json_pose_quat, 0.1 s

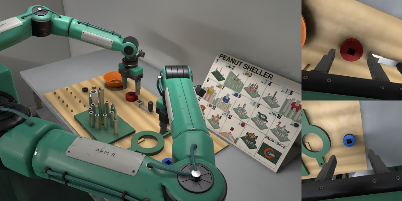R 483 -381 150, 0 0 -100, -17 -98 0, 70. L 710 26 61, 0 0 -100, -1 -100 0, 72. Camera -71 -777 723, 63 55 -54, 66 -75 1
{"right": {"position": [0.483, -0.381, 0.150], "rotation": [0.001, -0.996, 0.088, 0.001], "gripper": 0.070}, "left": {"position": [0.710, 0.026, 0.061], "rotation": [0.002, 1.000, -0.007, 0.001], "gripper": 0.072}}

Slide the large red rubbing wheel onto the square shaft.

{"right": {"position": [0.483, -0.382, 0.150]}, "left": {"position": [0.709, 0.026, 0.057]}}
